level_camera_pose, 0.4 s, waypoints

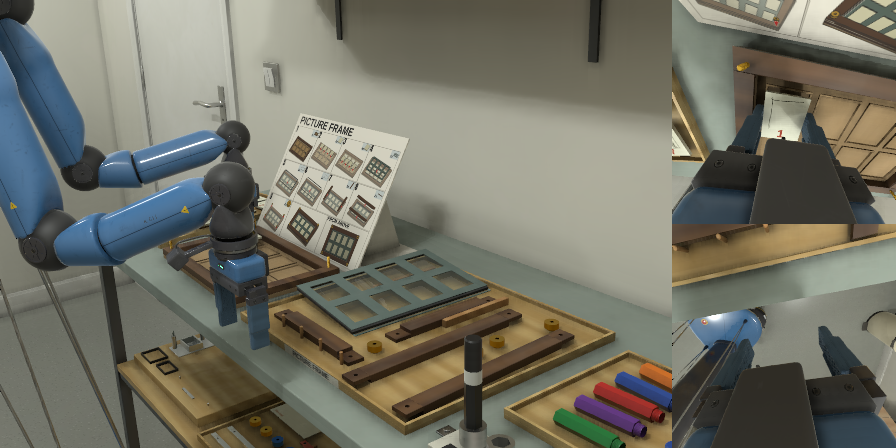R -170 529 1116, 0 100 0, 56 0 -83, 94. L -245 582 1719, 0 100 1, 54 1 -84, 55. Base. Camera 1470, -2 31 95, 100 5 0
R457632529500600500556500417094 L439646680500600501554501416055 B500500500

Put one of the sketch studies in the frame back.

L439648680500600501554501416049
